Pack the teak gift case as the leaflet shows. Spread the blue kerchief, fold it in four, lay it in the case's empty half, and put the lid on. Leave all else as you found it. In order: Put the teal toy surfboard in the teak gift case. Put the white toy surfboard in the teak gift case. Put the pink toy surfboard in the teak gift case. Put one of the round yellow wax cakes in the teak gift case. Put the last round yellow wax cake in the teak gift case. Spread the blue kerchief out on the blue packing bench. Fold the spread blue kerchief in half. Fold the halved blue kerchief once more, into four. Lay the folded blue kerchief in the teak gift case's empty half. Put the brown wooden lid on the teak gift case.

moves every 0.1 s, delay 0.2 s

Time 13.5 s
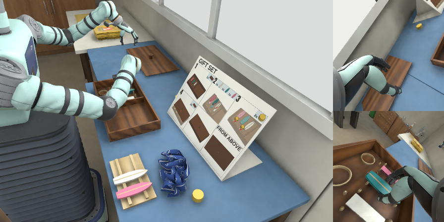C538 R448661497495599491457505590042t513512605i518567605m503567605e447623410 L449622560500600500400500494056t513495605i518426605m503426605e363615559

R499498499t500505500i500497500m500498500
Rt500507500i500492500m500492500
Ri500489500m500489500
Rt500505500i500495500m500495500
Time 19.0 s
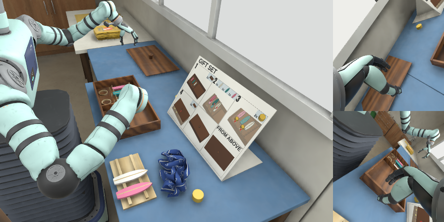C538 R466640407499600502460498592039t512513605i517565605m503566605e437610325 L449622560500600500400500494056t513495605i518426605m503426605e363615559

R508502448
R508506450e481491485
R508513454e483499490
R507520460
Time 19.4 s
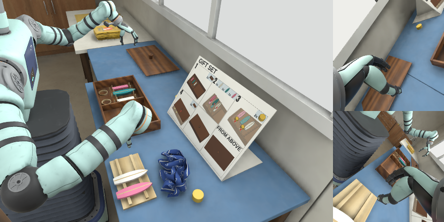C538 R471641384500600502460498592039t512513605i517565605m503566605e427604315 L449622560500600500400500494056t513495605i518426605m503426605e363615559

R504520470
R502515481
R501507490
hold
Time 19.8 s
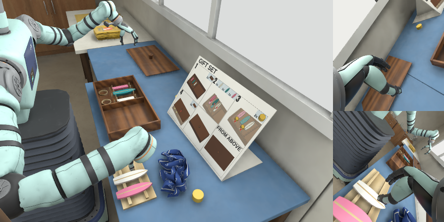C538 R474649369500600502460498592039t512513605i517565605m503566605e422606314 L450622560500600500400500494056t513495605i518426605m503426605e363615558

R499499499499500500500
hold
R499500500
R498508501
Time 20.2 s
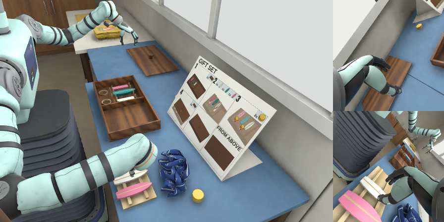C538 R474650368500600501460499592039t512513605i517565605m503566605e422606313 L449622560500600500400500494056t513495605i518426605m503426605e363615558

R498516501499500500500
R499518500
R499517500
R498515500
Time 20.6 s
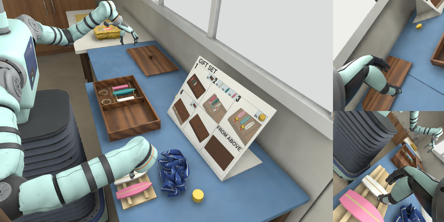C538 R474657368500600500460500592039t512513605i517565605m503566605e422609315 L449622560500600500400500494056t513495605i518426605m503426605e363615558

R498512500499500499500
R499506500
hold
R499498500
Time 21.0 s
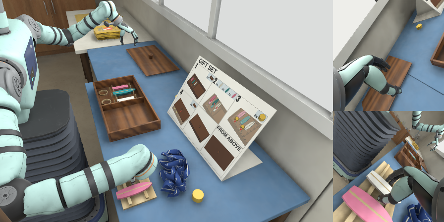C538 R474662368500600499460501592039t512513605i517565605m503566605e421613316 L449622560500600500400500494056t513495605i518426605m503426605e363615558

Rt500504500i500497500m500497500
Rt500506500i500495500m500495500
Ri500495500m500495500
Rt500505500i500495500m500494500
Rt501500500i500499500m500499500
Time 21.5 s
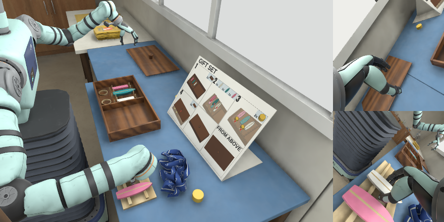C538 R474662368500600499460501592032t512517605i517562606m503562606e421613316 L449622560500600500400500494056t513495605i518426605m503426605e363615558

Rt501505499i500497499m500499499
Rt501508498i500496499m500499499
Rm500498499
Rt500507499i500495499m500497499
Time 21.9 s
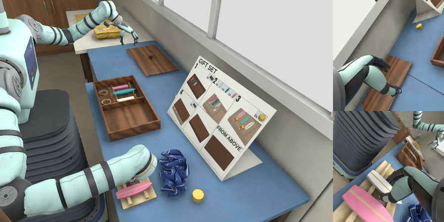C538 R474662368500600499460501592030t513518604i518561605m503561605e421613316 L449622560500600500400500494056t513495605i518426605m503426605e363615558

hold
hold
hold
R499498501
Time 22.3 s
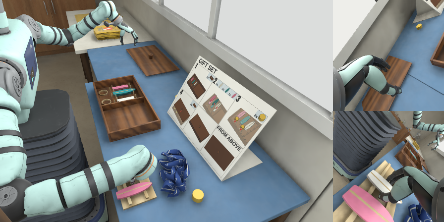C538 R474662368500600499460501592030t513518604i518560605m503561605e421613316 L449622560500600500400500494056t513495605i518426605m503426605e363615558

hold
R499499500
hold
hold
R499487501
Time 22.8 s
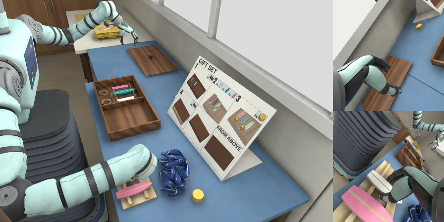C538 R474662368500600499460501592030t513518605i518560605m503561605e421613316 L449622560500600500400500494056t513495605i518426605m503426605e363615558

R498474502
R498467502
R498463504
R497465513e508485499
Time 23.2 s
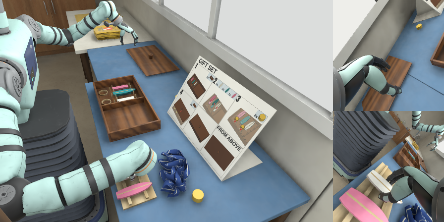C538 R473655369500600499460501592030t513518605i518560605m503561605e422607314 L450622560500600500400500494056t513495605i518426605m503426605e363615558

R496471524
R494482536
R492492546
R491497550
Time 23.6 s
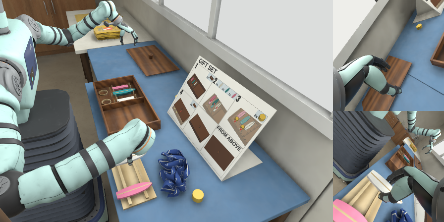C538 R472642376501600499460502592030t513518605i518560605m503561605e427602315 L449622560500600500400500494056t513495605i518426605m503426605e363615558

R491498551
R491498551e524519526
R491498551
R491498551
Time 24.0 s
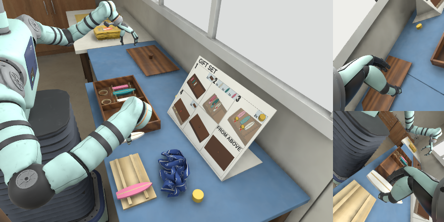C538 R468641398500600498460502592030t513518605i518560605m503561605e437608324 L450622560500600500400500494056t513495605i518426605m503426605e363615559

R491498552
R491499551
R491499551e520515541
R491498551e518514544
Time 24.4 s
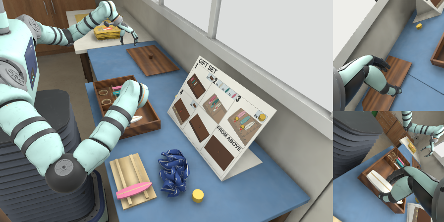C538 R464641424500600498460502592030t513518605i518560605m503561605e448613339 L449622560500600500400500494056t513495605i518426605m503426605e363615559

R491498551
R491499551
R491499551
R491498551t499508499
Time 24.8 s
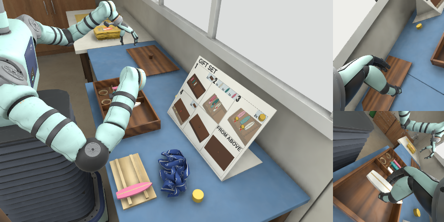C538 R460641446500600498460502592030t513518605i518560605m503561605e455617359 L449622560500600500400500494056t513495605i518426605m503426605e363615558

R491499550e505505549
R491503547
R492508543
R493514537
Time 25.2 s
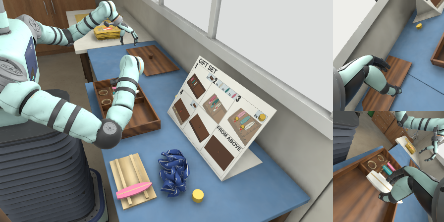C538 R457641468500600498460501592030t512518605i518560605m503561605e458618380 L449622560500600500400500494056t513495605i518426605m503426605e363615559

R494519531
R495518523
R496514515
R498508507
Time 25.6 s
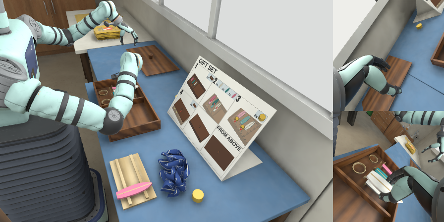C538 R454648482500600498460501592030t511518605i518560605m503561605e455621393 L449622560500600500400500494056t513495605i518426605m503426605e363615559

hold
Rt502507498
hold
hold
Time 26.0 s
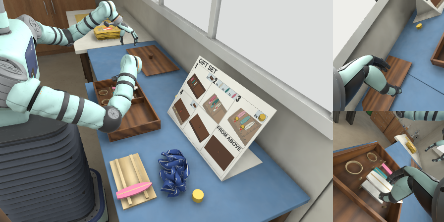C538 R454651485500600499460501592030t511518605i518560605m503561605e454622394 L449622560500600500400500494056t513495605i518426605m503426605e363615559

hold
hold
hold
hold
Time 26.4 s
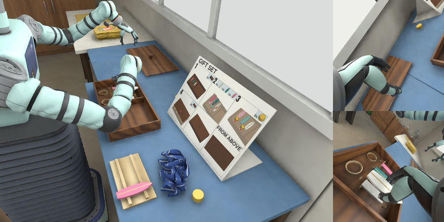C538 R454651485500600499460501592030t513518604i518560605m503561605e454622394 L449622560500600500400500494056t513495605i518426605m503426605e363615559

R500507498
R500516497501500501500
R500517497
R499514498
R499512499
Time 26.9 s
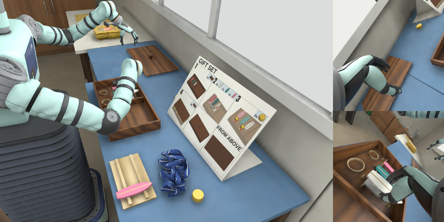C538 R454658484499600500460500592030t513518604i518560605m503561605e452625393 L449622560500600500400500494056t513495605i518426605m503426605e363615559

R499510499t500506499i500496499m500498500
R499506499t500502500i500499500m500499500
Rt500499500i500501500m500501500
Rt500499500i500501500m500501500
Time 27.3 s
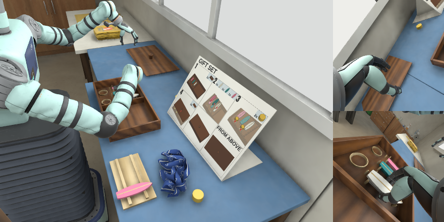C538 R454662484499600500460500592031t513517604i518561605m503561605e450628393 L449622560500600500400500494056t513495605i518426605m503426605e363615559

Rt500498500i500502500m500502500
Rt500498500i500503500m500503500
Rt500497500
Rt500498500i500502500m500502500
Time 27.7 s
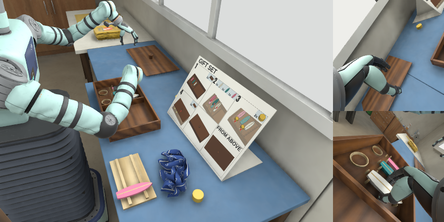C538 R454662484499600500460500592035t513515604i518563605m503563605e450628393 L449622560500600500400500494056t513495605i518426605m503426605e363615559

hold
Ri500501500m500501500
hold
Rt500499500
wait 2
R499487499e501498502
R499475498
R500467497
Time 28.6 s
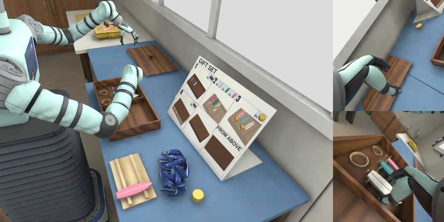C538 R454662484499600500460500592039t512513604i518565605m503565605e450627394 L449622560500600500400500494056t513495605i518426605m503426605e363615559

R500464495
R502465486
R504470475
R506481463
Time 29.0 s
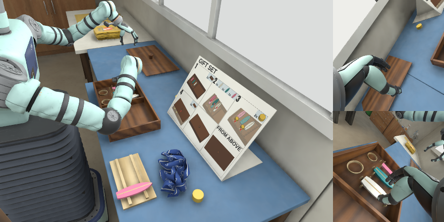C538 R454647483500600500460500592039t512513604i518565605m503565605e456620391 L449622560500600500400500494056t513495605i518426605m503426605e363615559

R507492453500500500500
R508497449e497502455
R508498448e494502455
R508499448
